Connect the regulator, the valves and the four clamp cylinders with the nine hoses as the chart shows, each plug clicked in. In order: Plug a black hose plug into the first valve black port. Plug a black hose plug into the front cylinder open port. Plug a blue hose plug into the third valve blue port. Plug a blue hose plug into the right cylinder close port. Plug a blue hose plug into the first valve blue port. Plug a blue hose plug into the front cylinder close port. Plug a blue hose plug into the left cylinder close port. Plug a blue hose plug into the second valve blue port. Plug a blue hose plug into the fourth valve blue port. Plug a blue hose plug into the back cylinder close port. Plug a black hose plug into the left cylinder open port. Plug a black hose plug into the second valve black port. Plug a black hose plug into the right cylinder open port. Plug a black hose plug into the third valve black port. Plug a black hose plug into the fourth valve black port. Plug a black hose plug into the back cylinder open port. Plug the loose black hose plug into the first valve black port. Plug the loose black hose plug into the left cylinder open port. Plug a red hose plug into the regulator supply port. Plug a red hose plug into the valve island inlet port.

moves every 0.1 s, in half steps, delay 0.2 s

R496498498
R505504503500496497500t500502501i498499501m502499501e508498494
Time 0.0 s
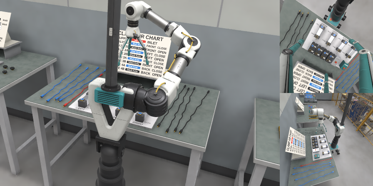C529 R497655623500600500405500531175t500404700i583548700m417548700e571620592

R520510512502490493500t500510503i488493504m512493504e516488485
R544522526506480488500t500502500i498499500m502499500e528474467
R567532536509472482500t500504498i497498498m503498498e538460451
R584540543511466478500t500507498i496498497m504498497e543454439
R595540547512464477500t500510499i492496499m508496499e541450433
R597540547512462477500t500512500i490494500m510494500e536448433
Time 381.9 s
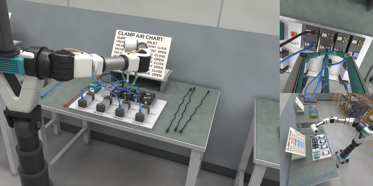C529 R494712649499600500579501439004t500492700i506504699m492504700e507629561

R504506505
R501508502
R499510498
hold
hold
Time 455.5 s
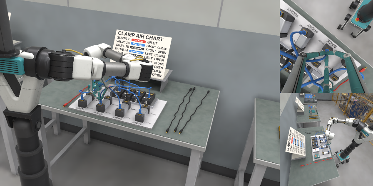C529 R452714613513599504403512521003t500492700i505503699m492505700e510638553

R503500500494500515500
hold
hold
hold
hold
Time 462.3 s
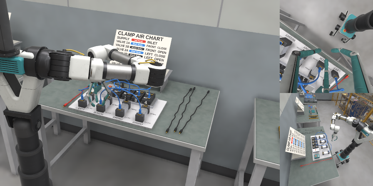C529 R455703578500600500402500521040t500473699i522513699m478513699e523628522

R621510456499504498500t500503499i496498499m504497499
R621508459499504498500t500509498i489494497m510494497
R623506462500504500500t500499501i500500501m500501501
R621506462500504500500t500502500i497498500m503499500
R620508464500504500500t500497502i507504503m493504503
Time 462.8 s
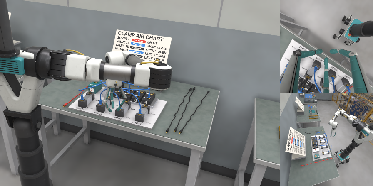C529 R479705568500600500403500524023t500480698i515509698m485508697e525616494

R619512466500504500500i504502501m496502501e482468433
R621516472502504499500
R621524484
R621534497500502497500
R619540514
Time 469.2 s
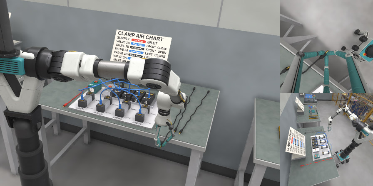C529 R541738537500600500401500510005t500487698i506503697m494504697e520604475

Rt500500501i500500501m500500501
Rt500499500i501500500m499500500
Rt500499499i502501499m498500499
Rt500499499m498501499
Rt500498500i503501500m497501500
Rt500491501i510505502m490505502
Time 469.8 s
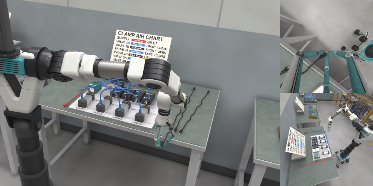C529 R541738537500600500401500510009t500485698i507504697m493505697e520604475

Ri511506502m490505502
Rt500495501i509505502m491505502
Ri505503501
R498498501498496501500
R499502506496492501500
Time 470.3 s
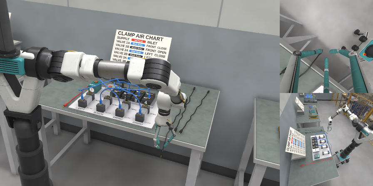C529 R541738537500600500401500510032t500476699i518511699m481511699e520604475

R500508513491486505500m499500500
R504512520485480507500
R506514523482476509500
R510514525479474509500
R512514524479474509500
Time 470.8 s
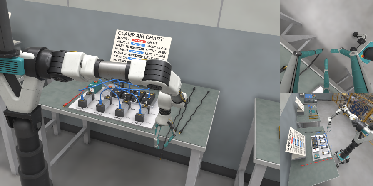C529 R542739538498600495400498504035t500476699i520512699m479512699e521607478

R510514525479474509500
R508512522482476509500
R505510519485478507500
R502508512488484504500
hold
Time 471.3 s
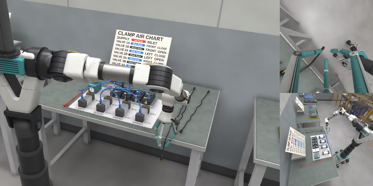C529 R544743542493598480401490487035t500476699i520512699m479512699e524617489

hold
hold
hold
hold
hold
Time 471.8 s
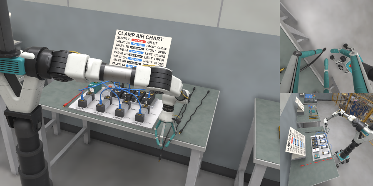C529 R545744544492596475403487480035t500476699i520512699m479512699e525620494

hold
hold
hold
hold
hold
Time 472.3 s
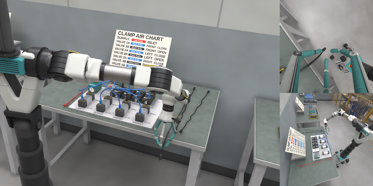C529 R544744544492596475403487480035t500476699i520512699m479512699e525620494

hold
hold
hold
hold
hold
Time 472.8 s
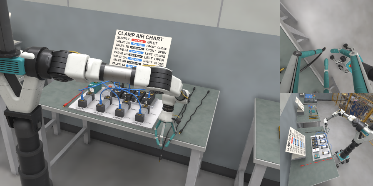C529 R544744544492596475403487480035t500476699i520512699m479512699e525620494

hold
hold
hold
hold
hold
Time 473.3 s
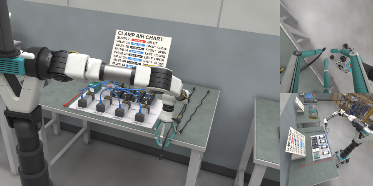C529 R544744544492596475403487480035t500476699i520512699m479512699e525620494

hold
hold
hold
R499504498503500500500
R499512498506502501500
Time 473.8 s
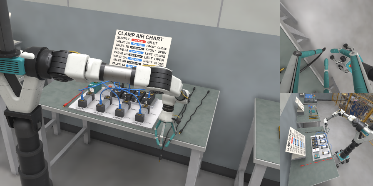C529 R544744544492596475403487480035t500476699i520512699m479512699e525620494

R500524497510502500500t500504499i495497499m506497499
R500532497513504500500t500501500i499499500m502499500
R501538494514504499500t500504499i496498499m505497499
R498540494516504500500t500500501i501501501m499501501
R498540494516504500500
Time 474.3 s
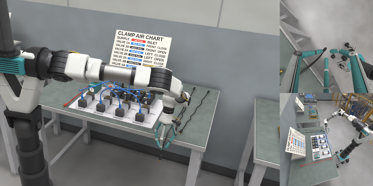C529 R545748544492597479403487481029t500478699i518510699m482510699e525620494

R499536496513504500500t500501501i500500501m500500501
R497532497510502500500t500504499i496498499m505497499
R497526500507502499500t500508497i490494497m511493496
R496518501t500501500i499499500m501499500
R497510500t500504499i496497499m504498499
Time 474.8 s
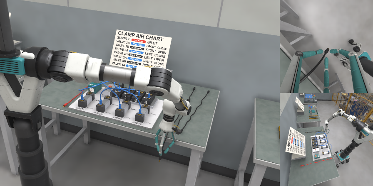C529 R545756544491599488402489482028t500480700i518511699m482510700e525621493

Rt500497502i504502502m495503502
Rt500498501
hold
Rt500501500i500501500m499500500
Rt500501500
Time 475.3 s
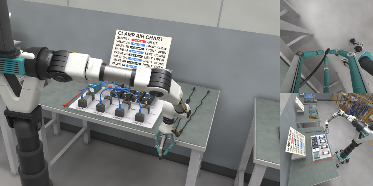C529 R545759544491599490402489483021t500483699i515508699m486508699e525623494

Rt500505500i496497500m504498500
Rt500505500i496497500
Rt500505500i496497500m504498500
Rt500505500i496498500m504498500
Rt500505500i496498500m504498500
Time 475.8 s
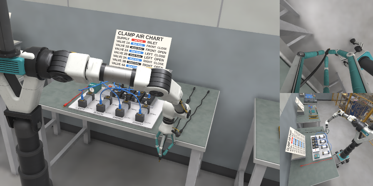C529 R545759544491599490402489483015t500487700i512507699m488507699e525623494

Rt500505500i496498500m504498500
Rt500505500i496498500m504497500
Rt500506500i496498500m505497500
Rt500507499i501500500m505496499
Rt500509499i501500500m506495499
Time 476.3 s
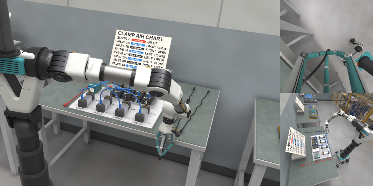C529 R545759544491599490402489483005t500492700i507504700m491506700e525623494

Rt500510496i491495497m510493496
Rt500511495i488493496m512491495
Rt500512495i488493496m513490494
hold
hold
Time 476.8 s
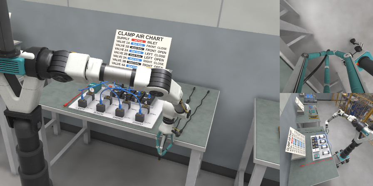C529 R545759544491599490402489483002t500494701i505503699m492507701e525623494

R496482495
R495464494
R492436491
R488416489
R490402488
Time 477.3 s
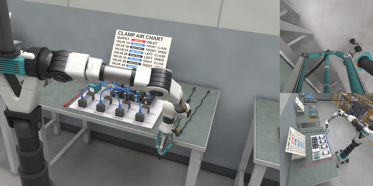C529 R545757544491599490402489483002t500493701i505502699m492506701e525621493

R490396488
R490394488e488456450
R488394489500498500500
R490390490502492499500
R490384490500486497500
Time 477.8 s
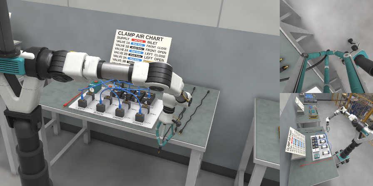C529 R544739542492599490402490483002t500493701i505502699m492506701e523610483

R492376493501478494500
R491372495501474492500
R492370496502470490500e475464450
R493370498502470490500
R493368501502468490500
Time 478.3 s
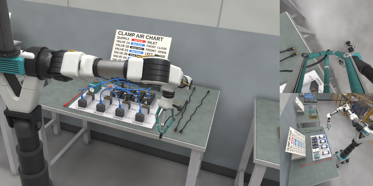C529 R542718540495599490404492474002t500493701i505502699m492506701e519600472

R492368499502468490500
R490366498502468490500
R488366494502470490500e473474460
R486368496502470490500e474480465
R486370499504470489500e478484469
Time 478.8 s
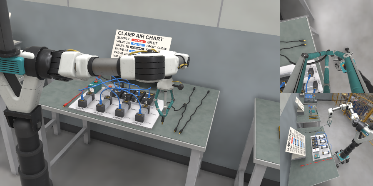C529 R542689540505600493413501452002t500493701i505502699m492506701e513593462

R487370503502468490500e480484475
R487368506502468490500e484484480
R487370500502468490500e483486483
R486370496502470490500e482486481
R490370490504470489500e482486481
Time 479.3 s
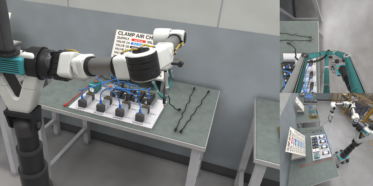C529 R540662540514599497426508434002t500493701i505502699m492506701e508588456

R491370489504468489500
R492370491504468489500
R491374492502470490500e474458490
R491390495501474492500e474454493
R492414496501480492500
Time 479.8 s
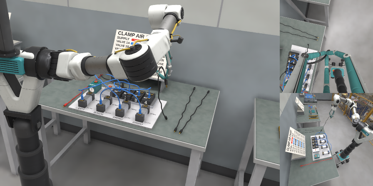C529 R539638540520598503441515420002t500493701i505502699m492506701e504585452

R493446498
R497474500502494499500
hold
R498496501
hold
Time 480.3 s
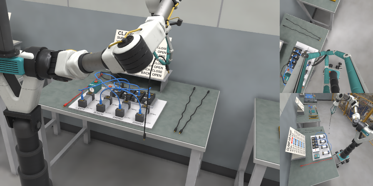C529 R538620539525597508455519412002t500493701i505502700m491506701e500578451

hold
hold
hold
R497498503
hold
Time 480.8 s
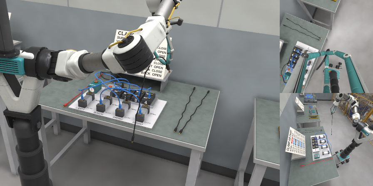C529 R539619539524597508456518412002t500493701i505502700m491506701e500578451

hold
hold
hold
hold
hold
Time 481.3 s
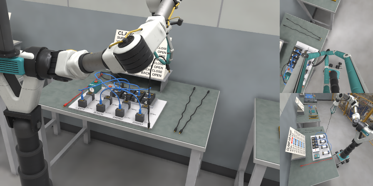C529 R539619539524597508456518412002t500494701i505502700m491506701e500578451

hold
hold
hold
hold
hold
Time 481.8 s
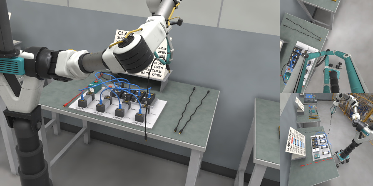C529 R539619539524597508456518412002t500494701i505502700m491506701e500578451

hold
hold
hold
hold
hold
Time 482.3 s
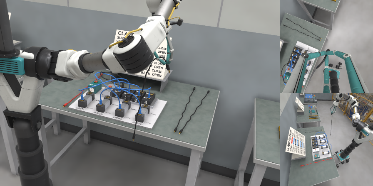C529 R539619539524597508456518412002t500494701i505502700m491506701e500578451

hold
hold
hold
hold
hold
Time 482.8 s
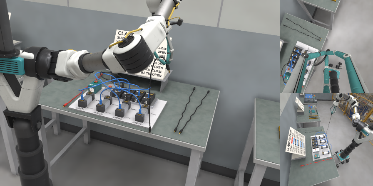C529 R539619539524597508456518412002t500494701i505503700m491506701e500578451

hold
hold
Rt500512495
hold
hold
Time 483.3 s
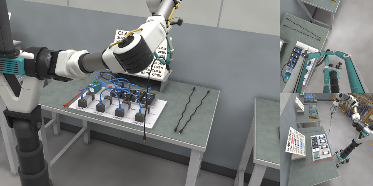C529 R539619539524597508456518412002t500494701i505503700m491506701e500578451

hold
hold
hold
hold
hold
